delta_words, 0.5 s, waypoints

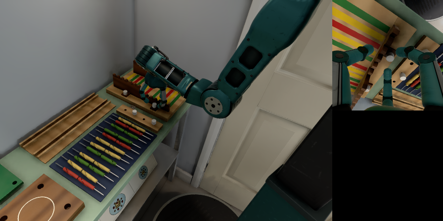R 20 590 701, 2 100 3, -51 4 -86, 53, tips 0 -39 153, 24 14 153, -33 19 153. Base. Camera 653, 7 67 74, 99 -10 0

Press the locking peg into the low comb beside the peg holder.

R right 29 near 6 tipaway 0 open 1t500500500i500500500m500500500 B500500500
